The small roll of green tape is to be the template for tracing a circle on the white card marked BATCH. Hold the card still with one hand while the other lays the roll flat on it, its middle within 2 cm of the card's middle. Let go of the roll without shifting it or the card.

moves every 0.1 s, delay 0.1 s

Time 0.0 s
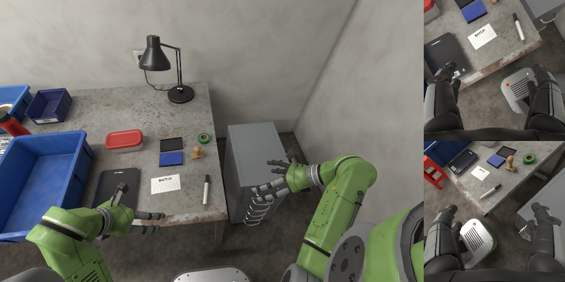C552 R544652329431568526553523581126t518426647i518574647m482574647r482426647e547628249 L444649300518588543592501460126t518574647i518426647m482426647r482574647e459640218

hold
R499500502t500506500i500494500m500494500r500506500 L500500501
R498499505500499500500t500512500i500489500m500489500r500511500 L500499505499501501500
R495498511499498499500t500511500i500489500m500489500r500511500 L501497512499503503500
R493498518499498498500i500497500m500497500r500503500e504501507 L502495521499504505500e485499520
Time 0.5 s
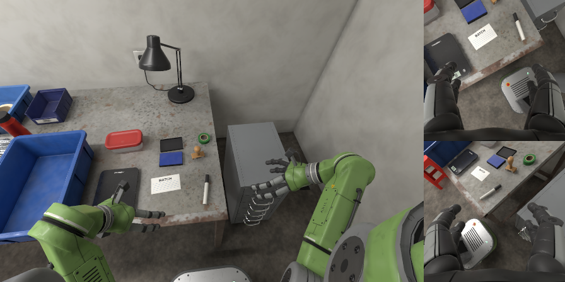C552 R544652330431568525553523582119t518433647i518567647m482567647r482433647e548628251 L444649301517589543591502459126t518574647i518426647m482426647r482574647e458641219

R491497525499498498500t500505502i500490502m500490502r500510502e509502520 L501493529501504505500e485500527
R489494530499498499500t500496500i500498500m500498500r500502500 L500491534504504505500e487502531
R485492537500498499500t500500499i500498499m500498499r500502499 L498490535505504504500e489504533
R481489543t500501499 L496487534506504502500
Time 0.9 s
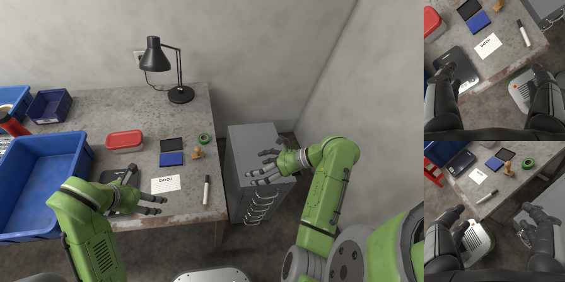C552 R539651342432570521550524583105t518438648i518558648m482558648r482442648e551628259 L444647315513589544588510453126t518574647i518426647m482426647r482574647e451642230

R477485545503500500500t500507501i500492501m500492501r500508501 L492485533506504501500
R474482545505501500500t500518501i500474500m500474500r500526500 L489484532506503501500
R473480543505501500500t500500499i500501499m500501499r500499499 L486483530507504501500
R471478542506502500500 L485482528507504501500
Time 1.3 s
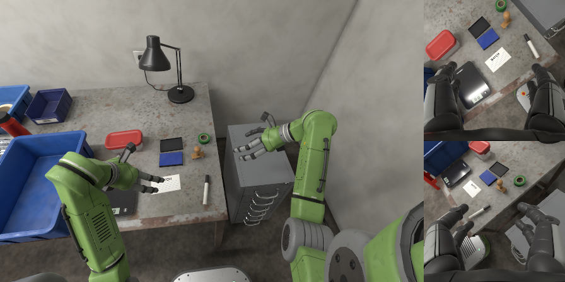C552 R530646359432570522549522584087t518446648i518549648m482549648r482451648e554626274 L441641328514586549585515450126t518574647i518426647m482426647r482574647e447641245

R470477541507503500500i500515499m500515499r500485499 L484481528506504501500
R469477541507503500500 L484480528506505502500
R469477541507503500500 L483480527506505502500
R469477540507503500500 L483480526506504501500
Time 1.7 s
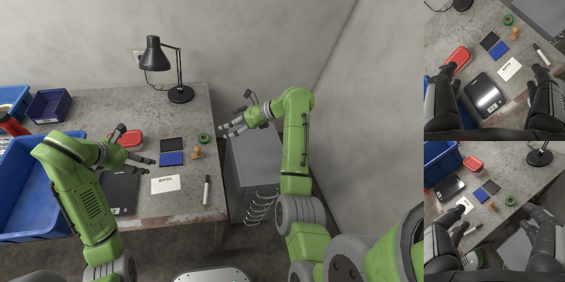C552 R515635380433568530552514584102t518441646i518559647m482559647r482441647e551622288 L433632343516581556581522445126t518574647i518426647m482426647r482574647e442639258

R468477539508503500500 L483479526506504501500
R468477539508503500500 L483479526506504501500
R470478537507503500500 L484479524505504501500
R472479533507503500500 L486481521505504501500
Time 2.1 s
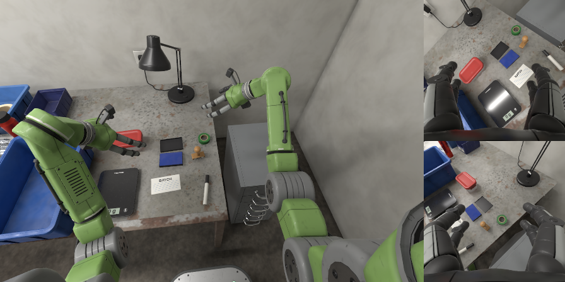C552 R502627396434565537554507584102t518441646i518559647m482559647r482441647e546615301 L427624353518577561577527442126t518574647i518426647m482426647r482574647e435634269

R478483525506503500500 L489485516504503501500
R486488516504503500500 L493489510503502501500
R493493508503502500500 L497493505
L499496501
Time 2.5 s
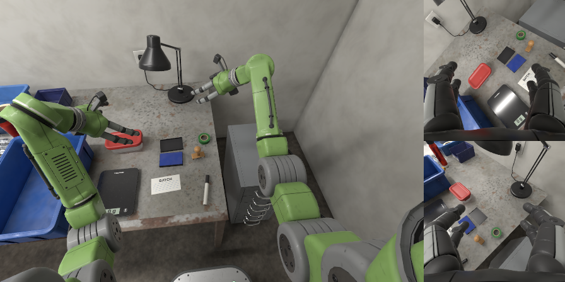C552 R493620407435563544557501582102t518441646i518559647m482559647r482441647e541608308 L422618361521575563574531440126t518574647i518426647m482426647r482574647e431630276

hold
R501500499
hold
hold
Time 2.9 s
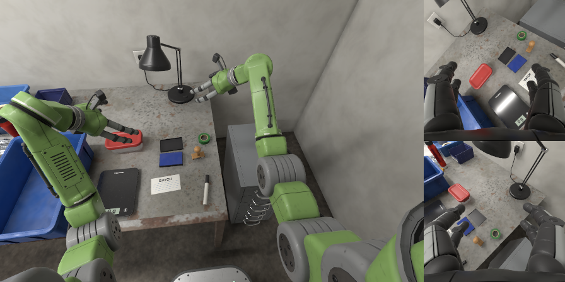C552 R492619409436562545557500582102t518441646i518559647m482559647r482441647e541608309 L421617362520574564574531440126t518574647i518426647m482426647r482574647e430629277

R501499499
L501499498
R501499498
R501499498
hold
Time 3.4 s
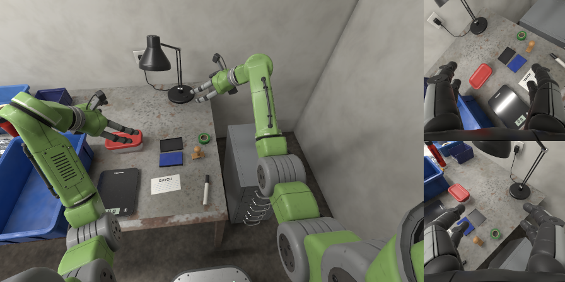C552 R492620409436562545557500582102t518441646i518559647m482559647r482441647e541608308 L421617361521574564574531440126t518574647i518426647m482426647r482574647e430629277

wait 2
R501502499e500504503 L501502499e500502501
R501506499e500509503 L501506499e500506501
R501511499e500512502 L501511499e500511501
R500515499e500515501 L500515499e500516501
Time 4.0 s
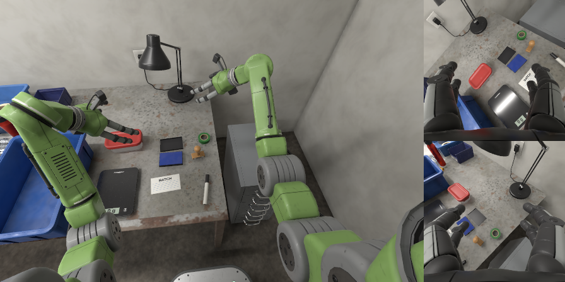C552 R492620409436562545557500582102t518441646i518559647m482559647r482441647e541609309 L421617362520574564574531440126t518574647i518426647m482426647r482574647e430629277

R500520499e500519501 L500520499e500519500
R500523499e500521501 L501523499e501522498
R501522499e500520501 L501523498e501521499
R501521498e500520501 L500521498e500521500
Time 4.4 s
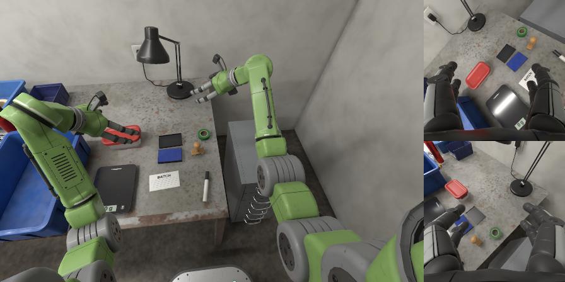C552 R492620409436562545557500582102t518441646i518559647m482559647r482441647e541611309 L421618362520574564574531440126t518574647i518426647m482426647r482574647e431631276

R501519498e500520501 L500520499e500520501
R500519499e500519501 L501519499e500520501
R500519499e500518502 L501518499e500519502
R500520499e500519502 L500519499e500519501
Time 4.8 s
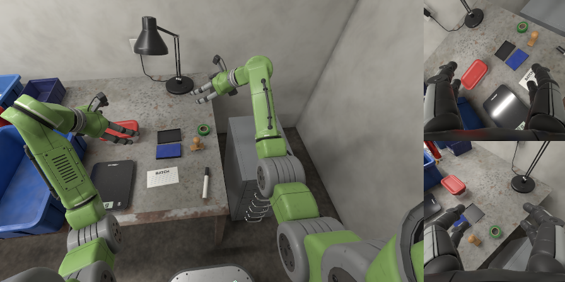C552 R492621409436562545557500582102t518441646i518559647m482559647r482441647e541610308 L421619361520574564574531440126t518574647i518426647m482426647r482574647e431630276

R501518499e500519502 L500519499e500519501
R501517499e500519502 L501518499e500519502
R500519499e500519501 L501519499e500519502
R500520499e500519501 L500519499e500519501
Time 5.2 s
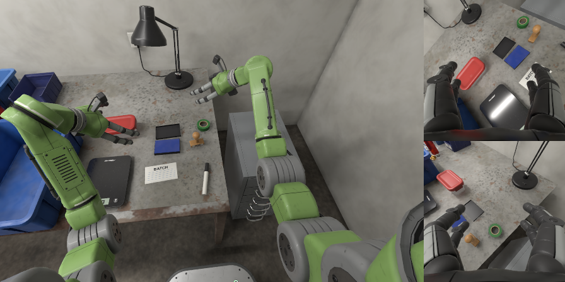C552 R492621409436562545557500582102t518441646i518559647m482559647r482441647e541610308 L421619361520574564574531440126t518574647i518426647m482426647r482574647e431630276

R500518499e500519502 L500518499e500519501
R501518499e500519502 L500519499e500519501
R501519499e500519501 L501519499e500519501
R501518499e500518501 L501518499e500519502
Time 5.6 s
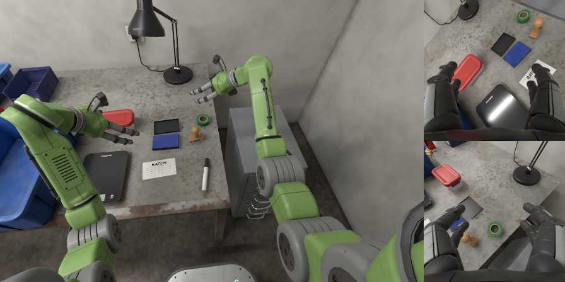C552 R492621409436562545557500582102t518441646i518559647m482559647r482441647e541610308 L421619361520574564574531440126t518574647i518426647m482426647r482574647e431630276

R500518499e500518501 L501518499e500519502
R500519499e500519501 L500519499e500519501
R500519499e500519501 L500519499e500519501
R501518499e500519501 L500518499e500519501
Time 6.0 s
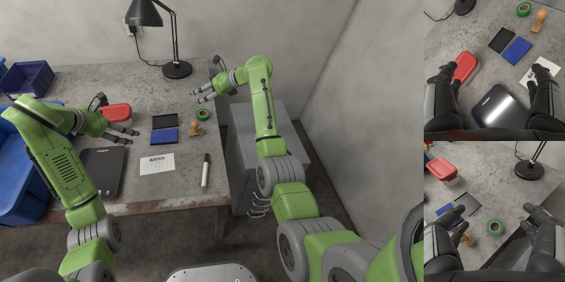C552 R492621409436562545557500582102t518441646i518559647m482559647r482441647e541609308 L421619361520574564574531440126t518574647i518426647m482426647r482574647e431630276

R501518499e500519501 L501518499e500519501
R500519499e500519501 L501519499e500519501
R500519499e500519501 L500519499e500519501
R500519499e500519501 L500518499e500519501
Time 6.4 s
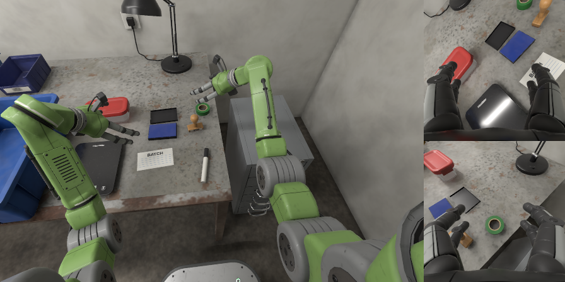C552 R492621409436562545557500582102t518441646i518559647m482559647r482441647e541611309 L422619361520574564574531440126t518574647i518426647m482426647r482574647e431631276

R501516499e500518502 L500516499e499517502
R501512499e500516503 L501512499e499515504
R500507499e500511503 L501507499e499511504
R500503499 L501503499
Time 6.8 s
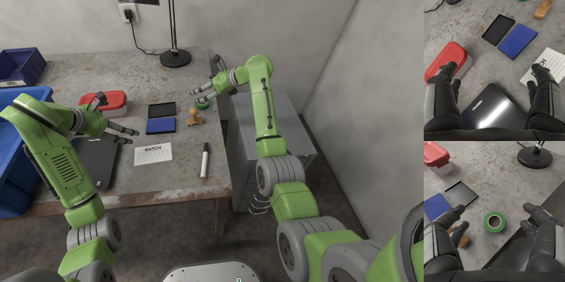C552 R492620409436562545557500582102t518441646i518559647m482559647r482441647e541609309 L421618361520574564574531440126t518574647i518426647m482426647r482574647e430630276

hold
hold
hold
L500500500
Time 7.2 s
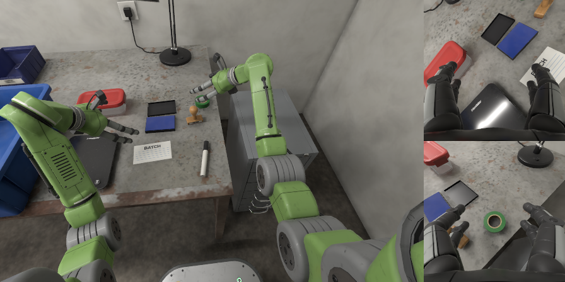C552 R492619409436562545557500582102t518441646i518559647m482559647r482441647e541609309 L422617361520574564574531440126t518574647i518426647m482426647r482574647e430629277

Rt500504500i500498500m500498500r500502500
R498505500t500510500i500493500m500493500r500507500 L501503501
R495512502t500513500i500489500m500489500r500512500 L502508502
R493518504t500509500i500488500m500488500r500512500 L502512503
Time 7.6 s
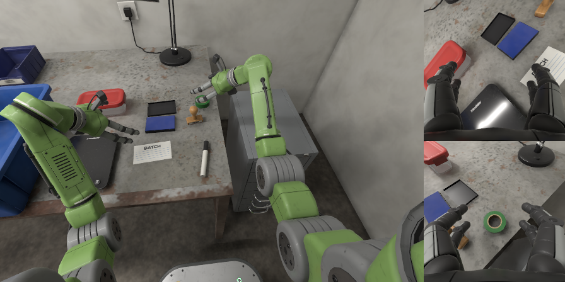C552 R491621409436562545557500582091t518448646i518555647m482555647r482445647e540609309 L422618362520574564574531440126t518574647i518426647m482426647r482574647e430630277

R492521505t500505500i500488500m500488500r500512500 L502515504500501500500
R493523504500500500500t500503500i500488500m500488500r500512500 L503515503
R495521503t500504500i500488500m500488500r500512500 L502515502
R497514501t500506500i500488500m500488500r500512500 L501513500
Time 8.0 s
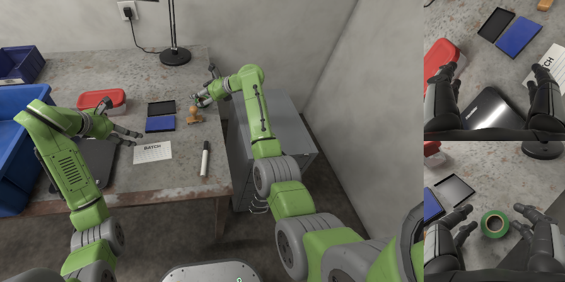C552 R488631411436562545557500582068t518456646i518540647m482540647r482460647e539611309 L423625364521574563573531439126t518574647i518426647m482426647r482574647e432632275

R498510500t500508500i500490500m500490500r500506500 L501512499
Rt500511500i500495500m500501500r500499500 L501509499
Rt500505500m500498499r500502499 L500506500
Rt500501500i500495499m500493499r500508499
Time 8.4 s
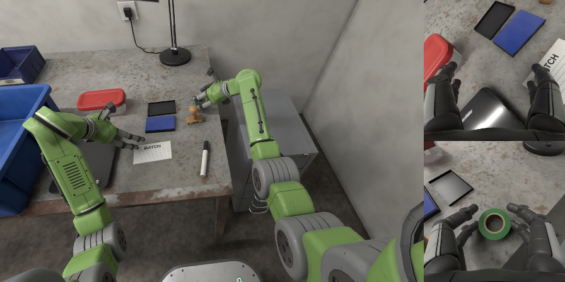C552 R487634412436562545557500582048t518466646i518530647m482537647r482463647e539612309 L423629364521574564573531439126t518574647i518426647m482426647r482574647e433634272

R500501500t500502499i500490497m500486497r500514497
Rt500505499i500488497m500484497r500516497
hold
hold
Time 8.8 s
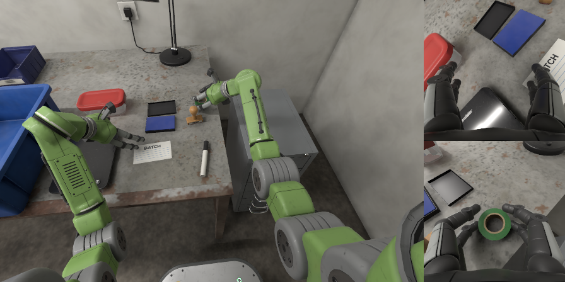C552 R487635412436562545557500582034t518470646i518520644m482535646r482464646e538612309 L422629364522574563573530439126t518574647i518426647m482426647r482574647e433634273

R500491499
R499480498
R496464494 L501502499
R493455487500499500500
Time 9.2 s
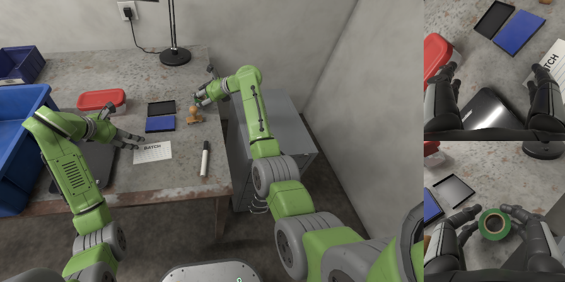C552 R487629411436562545557500582030t518471645i518517644m482535646r482464646e538611309 L422629364522575563573530439126t518574647i518426647m482426647r482574646e433634273

R487456473500497500500
R481463460500496500500
R477475451500494500500
R475486446500493500500
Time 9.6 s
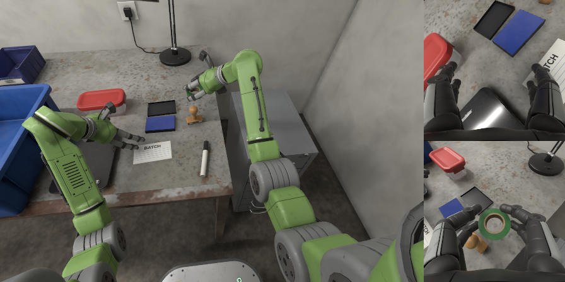C552 R480612398434562543554499584030t518471645i518517644m482535646r482464646e536609306 L423629364522575563573530439126t518574647i518426647m482426647r482574647e433634273

R474496445499494500500
R473502444499494500500
R472508445499494500500e494519469
R472514447499494501500e495521469 Le501503500
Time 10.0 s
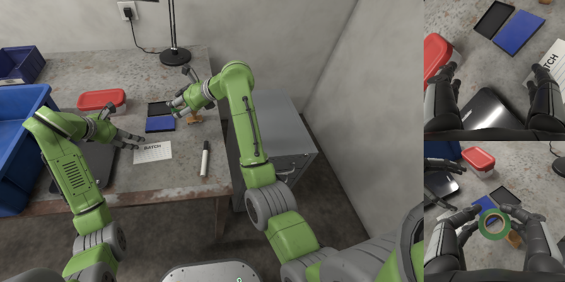C552 R469610374431562538547499588030t518471645i518517644m482535646r482464646e533615293 L423629364522575563573530439126t518574647i518426647m482426647r482574647e433634273

R470519450499495501500e497520467
R469524453499496500500e498519469 Lr500501500e502501498
R471528462
R474529473
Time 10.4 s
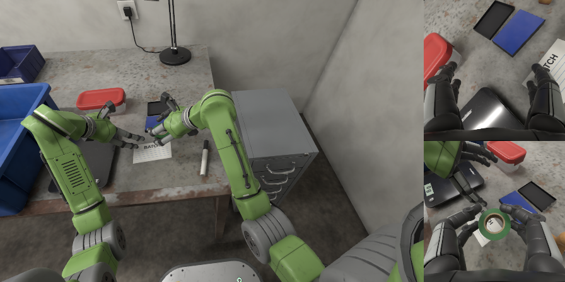C552 R458617355429562533542500591030t518471645i518517644m482535646r482464646e532623279 L423628364522575563573530439126t518574647i518426647m482426647r482573647e433633273

R481524485
R489517494
R495509498
hold
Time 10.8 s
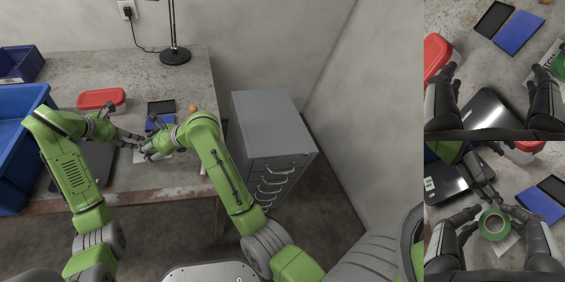C552 R449628348429562532542500591030t518471645i518517644m482535646r482464646e531627273 L423628364522575563573530439126t518574647i518426647m482426647r482574647e433633273

Lr500501499
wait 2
R500501501 Lr500502500
R498503502
R497505502501500500500
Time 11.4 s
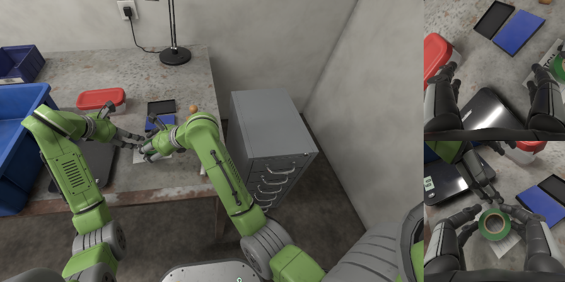C552 R448628348429562532541500591030t518471645i518517644m482535646r482464646e531628272 L423628364522575563573530439126t518574647i518426647m482426647r482574646e433633273

R496507501
R497507501
R498506501 Lr500502499
R500505500
